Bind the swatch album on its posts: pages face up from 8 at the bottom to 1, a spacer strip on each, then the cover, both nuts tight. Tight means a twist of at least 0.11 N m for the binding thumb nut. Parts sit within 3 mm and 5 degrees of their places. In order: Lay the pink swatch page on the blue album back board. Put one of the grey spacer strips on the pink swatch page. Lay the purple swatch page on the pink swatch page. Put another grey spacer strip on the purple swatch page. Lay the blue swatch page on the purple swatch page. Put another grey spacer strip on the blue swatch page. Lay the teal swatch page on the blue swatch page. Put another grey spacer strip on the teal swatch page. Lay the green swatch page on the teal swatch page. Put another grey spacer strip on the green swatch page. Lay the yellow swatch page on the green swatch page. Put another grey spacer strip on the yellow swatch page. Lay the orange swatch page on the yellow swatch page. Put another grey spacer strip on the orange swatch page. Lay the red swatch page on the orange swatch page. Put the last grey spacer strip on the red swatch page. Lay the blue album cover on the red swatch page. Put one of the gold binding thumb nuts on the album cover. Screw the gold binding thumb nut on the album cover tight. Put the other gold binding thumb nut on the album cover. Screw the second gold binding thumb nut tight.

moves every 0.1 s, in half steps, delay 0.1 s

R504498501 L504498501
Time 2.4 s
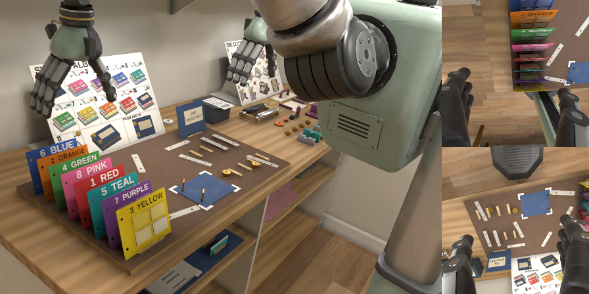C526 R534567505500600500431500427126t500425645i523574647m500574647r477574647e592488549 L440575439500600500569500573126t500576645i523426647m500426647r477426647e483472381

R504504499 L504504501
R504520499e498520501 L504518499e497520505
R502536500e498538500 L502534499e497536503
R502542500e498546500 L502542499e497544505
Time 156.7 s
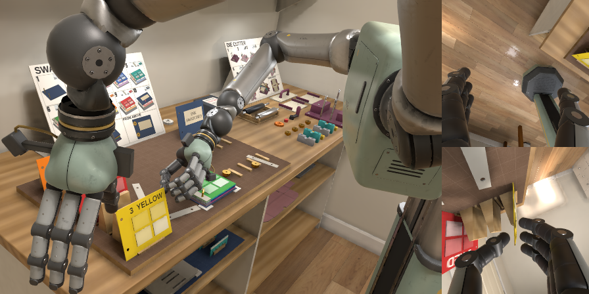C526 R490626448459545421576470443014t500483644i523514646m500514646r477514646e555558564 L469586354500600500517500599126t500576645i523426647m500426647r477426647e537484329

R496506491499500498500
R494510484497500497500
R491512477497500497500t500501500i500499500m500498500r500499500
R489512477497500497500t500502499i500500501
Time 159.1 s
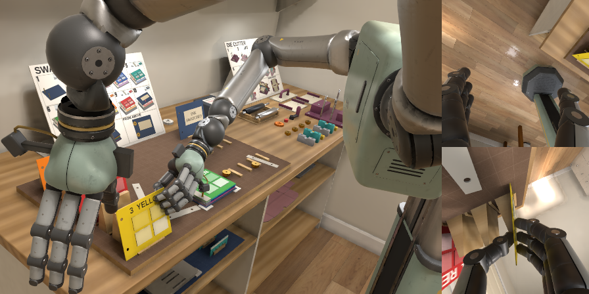C526 R486631441460544420576466444000t500492644i523507646m500508646r477506646e548562558 L469587353500600500517500599126t500576645i523426647m500426647r477426647e537483329

R505484514
R516474535
R531464559
R545460583
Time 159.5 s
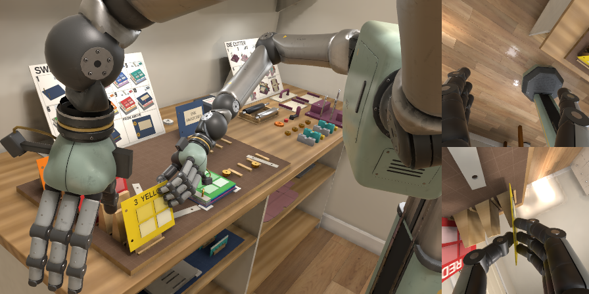C526 R489627446460544420575466444000t500492644i523507646m500508646r477506646e551559561 L469587353500600500517500599126t500576645i523426647m500426647r477426647e537483329

R554460598498500500500e595456558
R552468597492502492500e599466549
R549478594482504479500e600480539
R544496589470506462500e581494524
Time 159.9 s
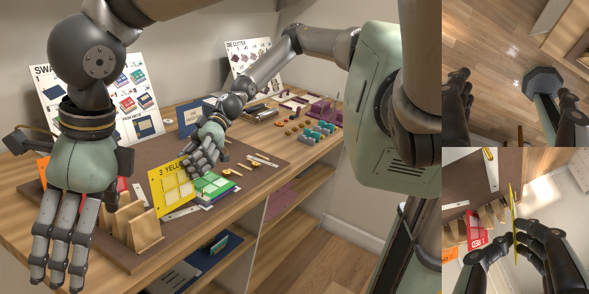C526 R499619467461542418573460444000t500492644i523507646m500508646r477506646e572551573 L470586354500600500517500599126t500576645i523426647m500426647r477426647e537483329

R537512585460506447500e558502514
R535520585452506437500e537508507
R533520584449506432500
R533520584452502428500
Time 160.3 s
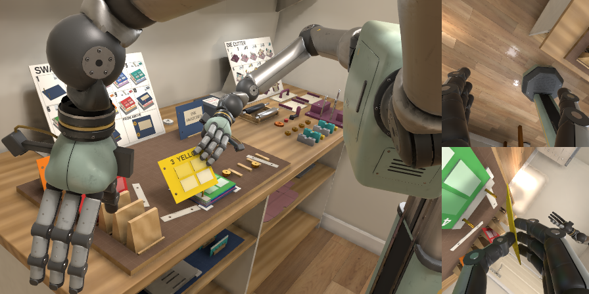C526 R507621486471529409545420460000t500492644i523507646m500508646r477506646e586551577 L469586354500600500517500599126t500576645i523426647m500426647r477426647e537483329

R531522582454500429500
R526522570460498438500
R522522553469496451500
R515516531481496469500
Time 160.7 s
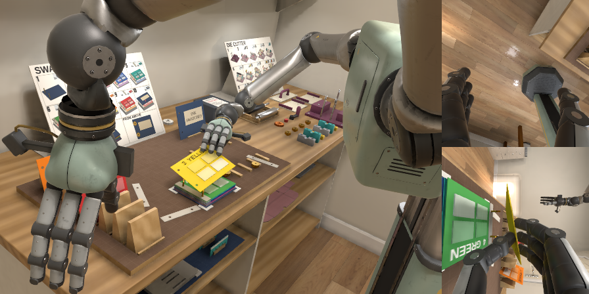C526 R513626503481511402499401489000t500492644i523507646m500508646r477506646e588557577 L469586354500600500517500599126t500576645i523426647m500426647r477426647e537483329

R509510513491498485500
R506504501497500495500
hold
hold
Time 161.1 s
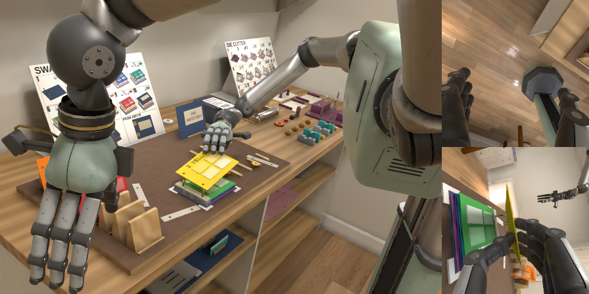C526 R515628506483506402487401496000t500492644i523507646m500508646r477506646e587560576 L469586354500600500517500599126t500576645i523426647m500426647r477426647e537483329

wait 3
R500498498
R499498498
hold
hold
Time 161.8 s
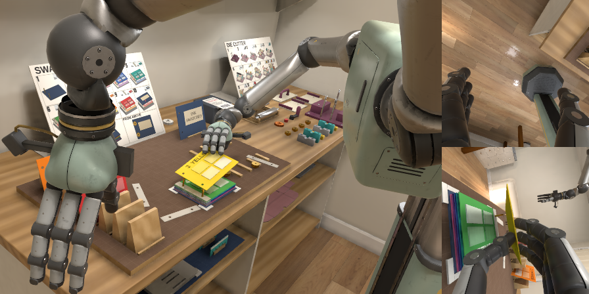C526 R515628505483507402488401496000t500492644i523507646m500508646r477506646e587560576 L469586354500600500517500599126t500576645i523426647m500426647r477426647e537483329

R502498499
hold
R502502499498500500500
R504504499496498499500
R505508497496498499500
R505510497496498499500
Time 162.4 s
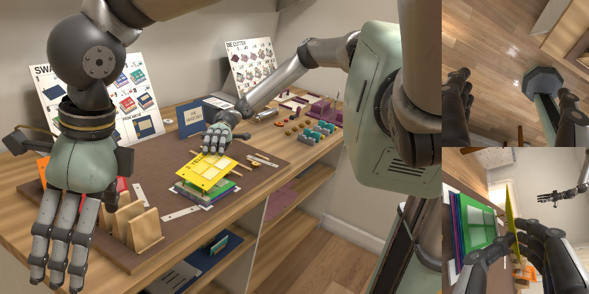C526 R515628505484505401487401497000t500492644i523507646m500508646r477506646e587562576 L469586354500600500517500599126t500576645i523426647m500426647r477426647e537483329

R505512497
R503510497
R502510499
R502510500
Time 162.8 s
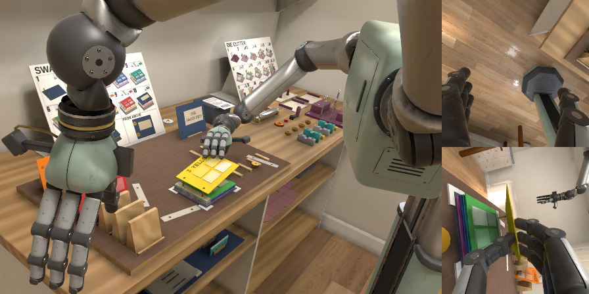C526 R515631505485504401486401498000t500492644i523507646m500508646r477506646e586564575 L469586354500600500517500599126t500576645i523426647m500426647r477426647e537483329

R502506500
R502504499
hold
hold
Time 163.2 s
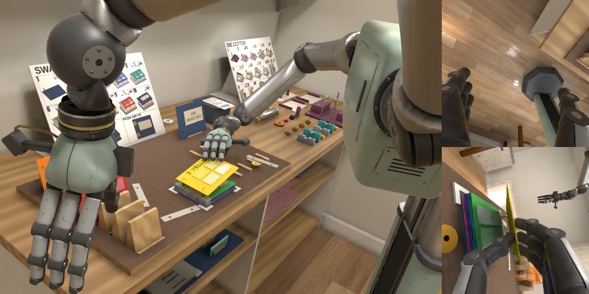C526 R516633505485504401487401498000t500492644i523507646m500508646r477506646e585565574 L469586354500600500517500599126t500576645i523426647m500426647r477426647e537483329

hold
R500498498504500499500
R500500500511498499500
R500502500517496498500
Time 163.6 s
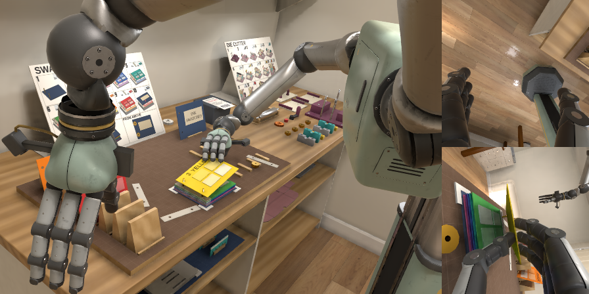C526 R515633505485506401486401496000t500492644i523507646m500508646r477506646e585565574 L469586354500600500517500599126t500576645i523426647m500426647r477426647e537483329

R502504500523496498500t500509496i500494498m500493497r500495498
R503508503521496499500t500503498i500498499m500498499r500498499
R503512503515498499500t500499500i500501500m500501500r500501500
R502512500510498500500
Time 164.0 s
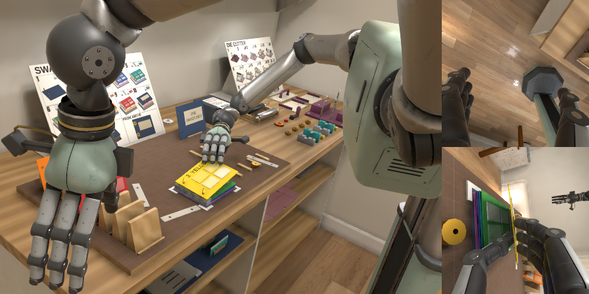C526 R516635505488520403485403482000t500490645i523507646m500508646r477507646e583558576 L469586354500600500517500599126t500576645i523426647m500426647r477426647e537483329

R502508500510498500500i500501500m500501500r500501500e486488499
R500504500517498498500t500500499i500501500m500501500r500501500e487474501
R500500498528496497500t500497500i500504500m500504500r500504500
R502500499538496495500t500494500i500507500m500506500r500507500e502470507
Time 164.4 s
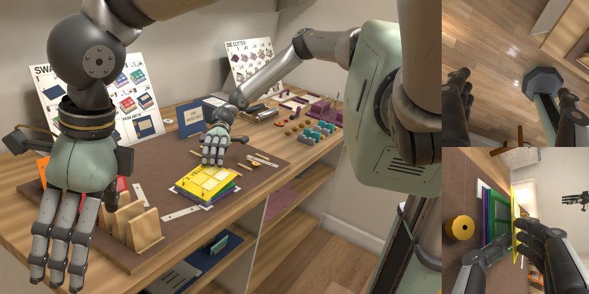C526 R515638506489531405485405471002t500490644i523508646m500510647r477508646e581554576 L469586354500600500517500599126t500576645i523426647m500426647r477426647e536483329

R502498499543494494500
R508498502541494492500t500495500
R509496506541494494500
R513496515536496495500i500501500m500501500
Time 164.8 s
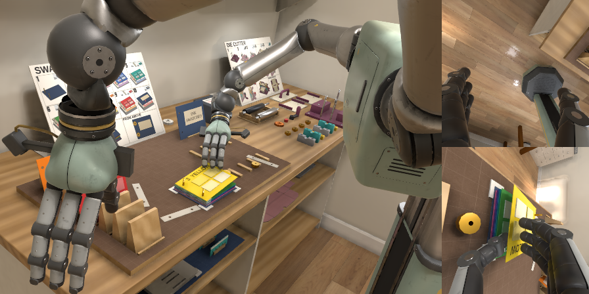C526 R516639506495558419482419444013t500484645i523514646m500515647r477514646e582547577 L469586354500600500517500599126t500576645i523426647m500426647r477426647e537483329

R518494521530496495500
R518488519534496496500
R514478512544498496500
R508466502556498497500
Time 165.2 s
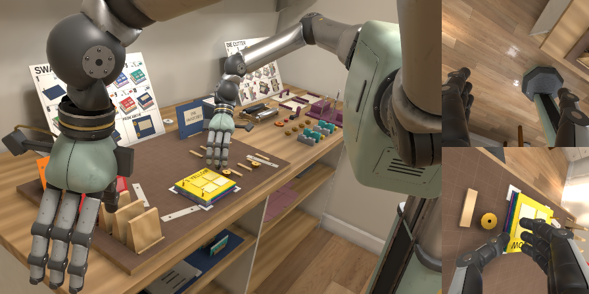C526 R520637511498578437482438424015t500483644i523515646m500515647r477515646e584542577 L469586354500600500517500599126t500576645i523426647m500426647r477426647e537483329

R505458495565498497500
R502454492568500498500
R499460494564500499500
R497470495549500500500e403444451
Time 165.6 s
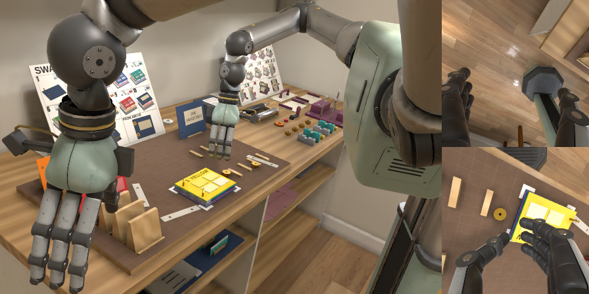C526 R521629512499598480481480404015t500483644i523515646m500515647r477515646e574534574 L469586354500600500517500599126t500576645i523426647m500426647r477426647e537483329

R499478496531500499500e430452458
R503490497515500499500e461478474
hold
R504500501
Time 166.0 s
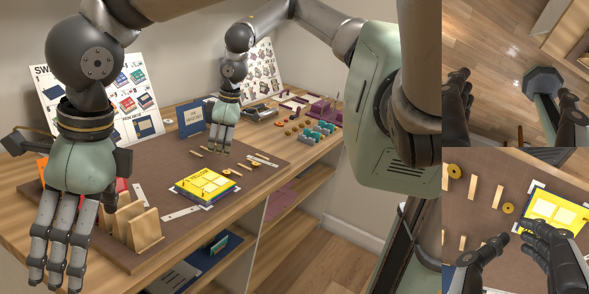C526 R520626512499600500481500402015t500483644i523515646m500515647r477515646e560525567 L469587353500600500517500599126t500576645i523426647m500426647r477426647e537483329

hold
Rt500500501i500501500r500501501
Rt500492504i500512503m500508503r500512503
Rt500473506i500540505m500527505r500540505
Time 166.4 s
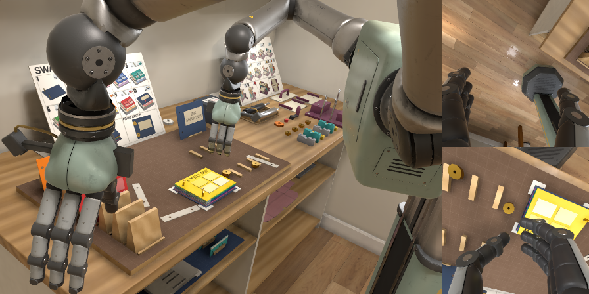C526 R520626512499600500481500402015t500482645i523516646m500516647r477516647e560525567 L469586354500600500517500599126t500576645i523426647m500426647r477426647e537483329

Rt500456504i500566495m500546503r500566495
Rt500450497i500571482m500549497r500571482
Ri500550479m500535495r500550479
Rt500478494m500518495
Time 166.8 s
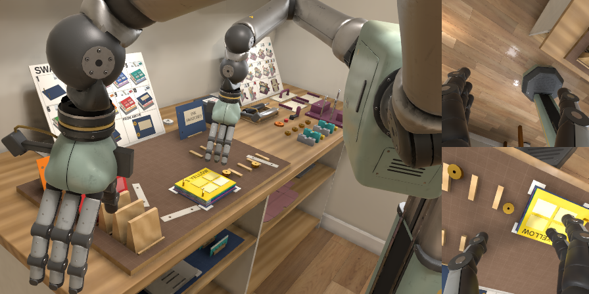C526 R520626512499600500481500402105t500440650i523586642m500563650r477585642e560525566 L469586354500600500517500599126t500576645i523426647m500426647r477426647e537483329

Ri500510491r500510492
Rt500495498i500504496m500502499r500505496
R500498498t500499499m500499500
R498498491500496500500t500504500m500495500
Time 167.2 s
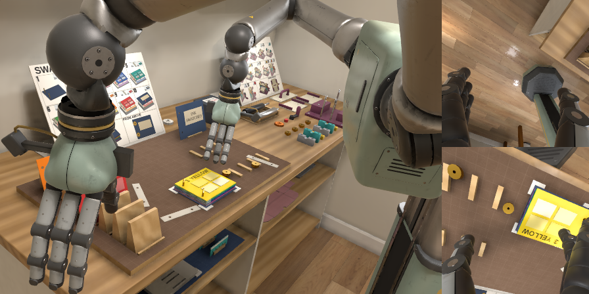C526 R520626512499600500481500402126t500426645i523599633m500574647r477602630e560525566 L469586354500600500517500599126t500576645i523426647m500426647r477426647e537483329

R495500480500492498500t500507500i500504496m500492500
R488502464500486498500t500510500m500490500
R483504453500478500500t500510499m500490499
R480508446500474500500t500508499m500489499
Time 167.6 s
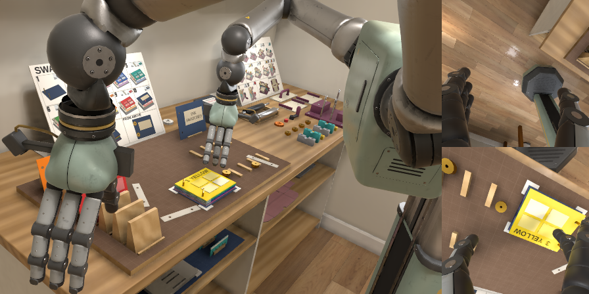C526 R518626506500600500490500401111t500435646i523598633m500564647r477601630e555524563 L469586354500600500517500599126t500576645i523426647m500426647r477426647e537483329

R479510441500474500500t500506499m500490499
R479510441500472502500t500506500m500490500
R479510441498472501500t500506500m500489500e450498451
R479510441498474500500t500507500m500488496
